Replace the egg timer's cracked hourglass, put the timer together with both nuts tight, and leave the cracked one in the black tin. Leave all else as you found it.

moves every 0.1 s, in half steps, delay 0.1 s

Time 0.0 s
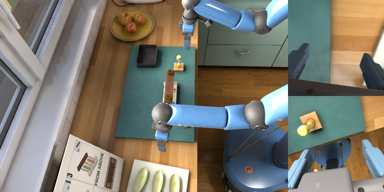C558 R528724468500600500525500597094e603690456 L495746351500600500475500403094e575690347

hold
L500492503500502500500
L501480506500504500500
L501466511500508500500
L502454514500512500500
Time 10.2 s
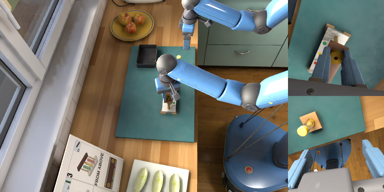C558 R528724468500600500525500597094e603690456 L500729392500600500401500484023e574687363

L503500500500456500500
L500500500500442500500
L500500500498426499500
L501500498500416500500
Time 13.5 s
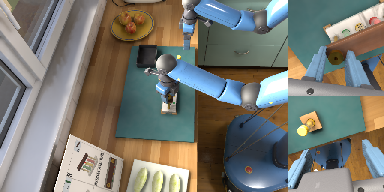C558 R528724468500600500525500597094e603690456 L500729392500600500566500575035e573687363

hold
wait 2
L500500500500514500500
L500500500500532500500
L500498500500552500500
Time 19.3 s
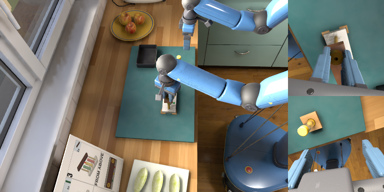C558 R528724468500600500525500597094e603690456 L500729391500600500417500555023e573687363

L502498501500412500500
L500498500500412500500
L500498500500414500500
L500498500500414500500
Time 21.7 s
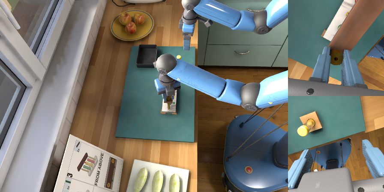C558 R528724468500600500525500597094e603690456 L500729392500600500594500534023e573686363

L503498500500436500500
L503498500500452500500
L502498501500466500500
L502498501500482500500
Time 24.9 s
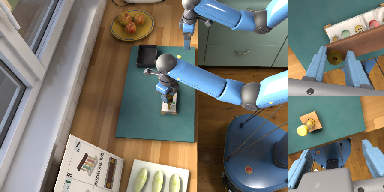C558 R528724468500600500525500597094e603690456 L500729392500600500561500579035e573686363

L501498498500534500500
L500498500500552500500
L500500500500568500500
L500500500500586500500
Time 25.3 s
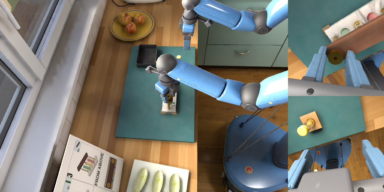C558 R528724468500600500525500597094e603690456 L500728392500600500578500563035e573686363

L500500500500600500500
L500500500500606500500
L501500498500608500500
L503498500500606500500
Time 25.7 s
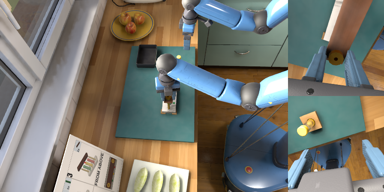C558 R528724468500600500525500597094e603690456 L500729392500600500600500495035e573686363

L503498500500606500500
L500498500500606500500
L500498500500608500500
L500498500500608500500
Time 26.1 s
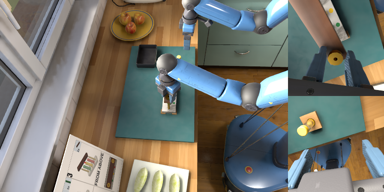C558 R528724468500600500525500597094e603690456 L501728392500600500565500424035e573687363

L500500500500606500500
L500500500500606500500
L500500500500606500500
L500500500500606500500
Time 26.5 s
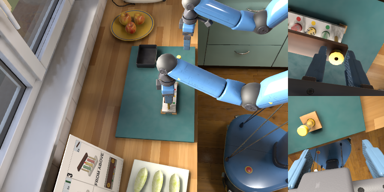C558 R528724468500600500525500597094e603690456 L501728392500600500499500400035e573687363

L503500500500606500500
L503498500500608500500
L500500500500608500500
L499500502500606500500
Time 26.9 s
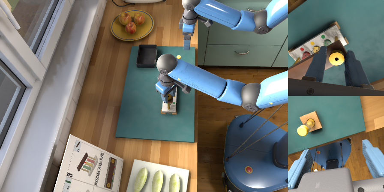C558 R528724468500600500525500597094e603690456 L501729391500600500420500440035e574687363

L500500500500606500500
L500498500500606500500
L501498498500606500500
L501498498500606500500
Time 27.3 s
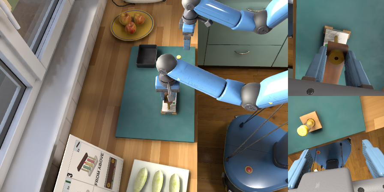C558 R528724468500600500525500597094e603690456 L500729392501600500402500517035e573686363

L501498498499608502500
L500498500499608502500
L502500501500604500500
L501500498500592500500
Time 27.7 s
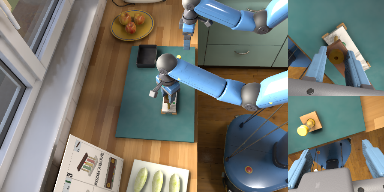C558 R528724468500600500525500597094e603690456 L500728391500600499446500584035e573687363

L501500498500578500500
L500500500500560500500
L500500500500542500500
L500498500500522500500
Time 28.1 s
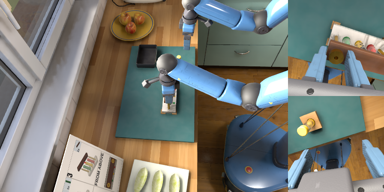C558 R528724468500600500525500597094e603690456 L500728391500600500503500600035e574687363

hold
hold
hold
L503500500500500500465
hold
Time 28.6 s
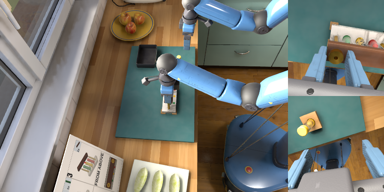C558 R528724468500600500525500597094e603690456 L500728391500600500512500599035e573687363

L500500500
hold
hold
hold
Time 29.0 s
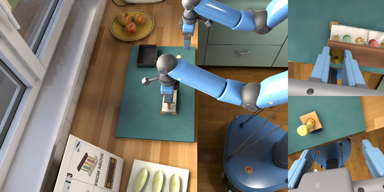C558 R528724468500600500525500597094e603690456 L501728391500600499513501599024e574687363

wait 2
L500500500500486500500
L500500500500472500500
L500500500500456500500
L500500500500442500500
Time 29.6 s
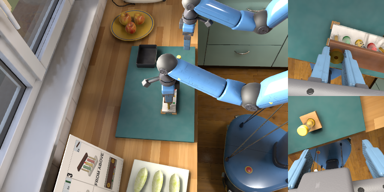C558 R528724468500600500525500597094e603690456 L501728391500600499498501600024e574687363

L500500500500428500500
L500500500500418500500
L500500500500414500500
L500500500500412500500
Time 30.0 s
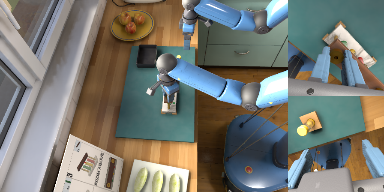C558 R528724468500600500525500597094e603690456 L501728392500600500444501583024e573687363

L501500498500412500500
L501500498500412500500
L500498497500412500500
L500498497500412500500
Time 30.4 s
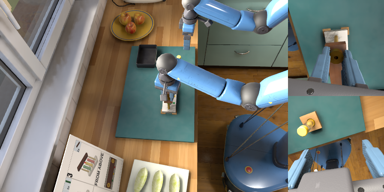C558 R528724468500600500525500597094e603690456 L500728392500600500405500530024e573686363

L501498498500412500500
L501498498500412500500
L501498498500412500500
L501498498500412500500
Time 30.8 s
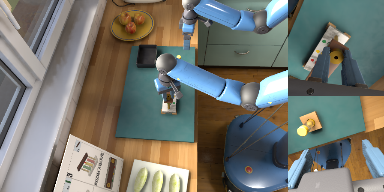C558 R528724468500600500525500597094e603690456 L500728392500600500404500472024e573686363

L502498497500412500500
L504498498500412500500
L503498500500412500500
L503498500498414499500
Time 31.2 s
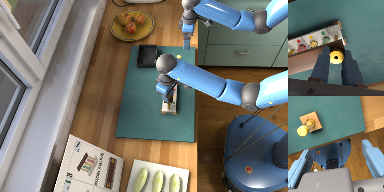C558 R528724468500600500525500597094e603690456 L500728392500600501450500413024e573687363

L503498500498412499500
L503498500500412500500
L503498500500412500500
L503498500500412500500
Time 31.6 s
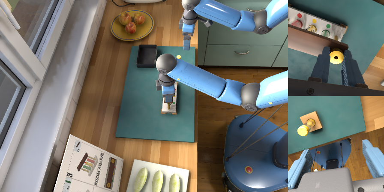C558 R528724468500600500525500597094e603690456 L500728391500600500515500401024e573686363

L502498501500412500500
L502498501500412500500
L503498502500412500500
L503498502500414500500
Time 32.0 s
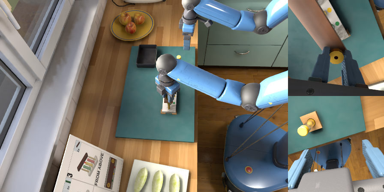C558 R528724468500600500525500597094e603690456 L500728391500600500573500432024e573686363

L503498502500414500500
L503498502500412500500
L500498503500412500500
L500498503500412500500
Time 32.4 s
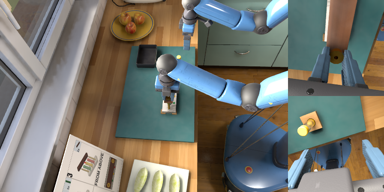C558 R528724468500600500525500597094e603690456 L500728391500600500600500492024e573687363

L500498503500412500500
L500500503500414500500
L499498504500424500500
L499498504500436500500
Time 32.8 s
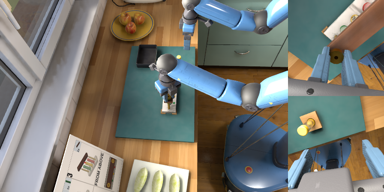C558 R528724468500600500525500597094e603690456 L501728391500600500584500555024e573687363

L499498504500450500500
L500498503500466500500
L500498503500482500500
hold
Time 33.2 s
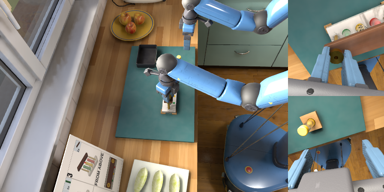C558 R528724468500600500525500597094e603690456 L501728391500600499561500579024e573686363

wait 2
L499496502
hold
L500494503
L500494503
hold
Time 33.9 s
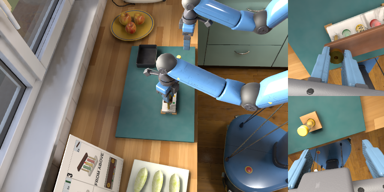C558 R528724468500600500525500597094e603690456 L500728391500600499560501580024e573686363

hold
L502498501502500501500
L502500501
hold
L502500501
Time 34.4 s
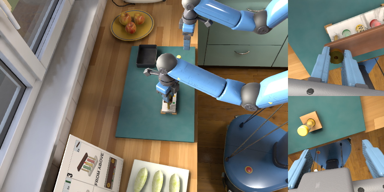C558 R528724468500600500525500597094e603690456 L500728391500600499560501580024e573686363

hold
hold
L500500503500500500515
L500500503500500500510
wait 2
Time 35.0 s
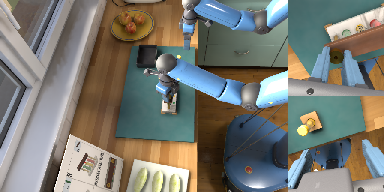C558 R528724468500600500525500597094e603690456 L500728391500600500560500580028e573686363

hold
hold
hold
hold
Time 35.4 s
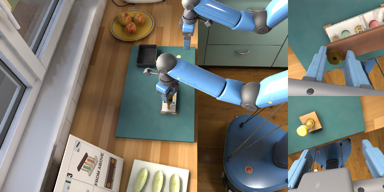C558 R528724468500600500525500597094e603690456 L500728392500600500560500580034e573686363

hold
L501500498500516500500
L501500498500534500500
L500500500500554500500
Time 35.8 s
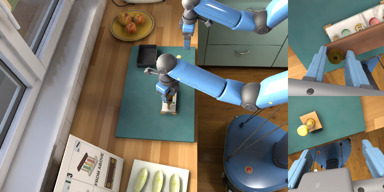C558 R528724468500600500525500597094e603690456 L500728392500600500567500574034e573686363

L500498500500570500500
L500498500500586500500
L501498498500600500500
L501500498500606500500
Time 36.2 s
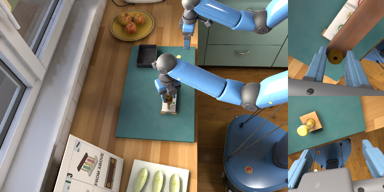C558 R528724468500600500525500597094e603690456 L500728392500600500597500525034e573686363

L500500500500606500500
L500500500500606500500
L500500500500608500500
L500500500500606500500
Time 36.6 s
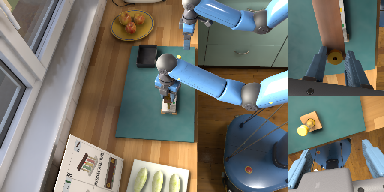C558 R528724468500600500525500597094e603690456 L500728392500600500585500447034e573687363

L500498500500606500500
L500498500500606500500
L500498500500606500500
L502500501500608500500
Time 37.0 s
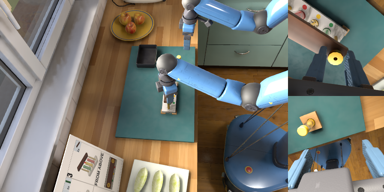C558 R528724468500600500525500597094e603690456 L500728392500600500520500402034e573687363

L502500501500608500500
L500500500500606500500
L500498500500606500500
L500498500500606500500
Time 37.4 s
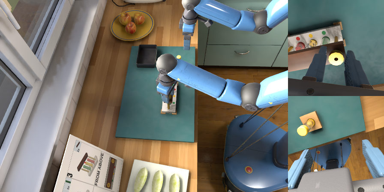C558 R528724468500600500525500597094e603690456 L500728392500600501442501419034e573687363

L500500500499606502500
L500500500499606502500
L502500501500608500500
L502498501500608500500
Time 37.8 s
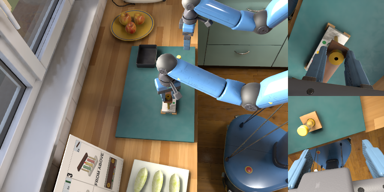C558 R528724468500600500525500597094e603690456 L500728392500600500401500487034e573687363

L501498498500606500500
L501500498500606500500
L500500500500606500500
L500500500500606500500
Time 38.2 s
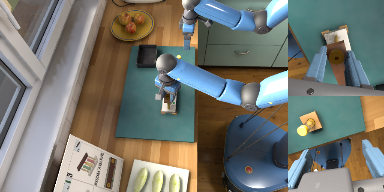C558 R528724468500600500525500597094e603690456 L500728391500600500423500563034e573686363

L500500500500604500500
L500500500500594500500
L500498500500578500500
L501498498500560500500
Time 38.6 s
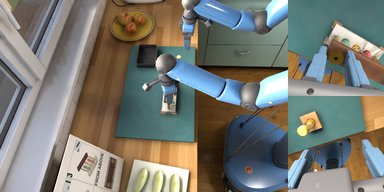C558 R528724468500600500525500597094e603690456 L500728392501600500486500599034e573686363

L501500498500542500500
L501500498500522500500
hold
hold
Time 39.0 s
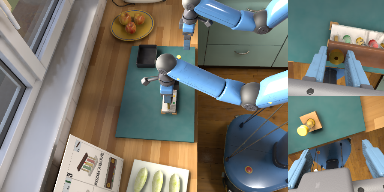C558 R528724468500600500525500597094e603690456 L500728391501600500513500599034e573686363

L502500501502500501465
hold
hold
hold
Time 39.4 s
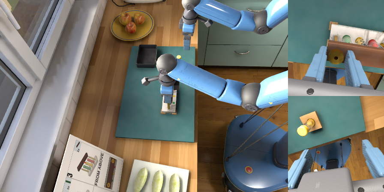C558 R528724468500600500525500597094e603690456 L500728392500600500513500599034e573687363

hold
hold
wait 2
L500498500500486500500
L500498500500470500500
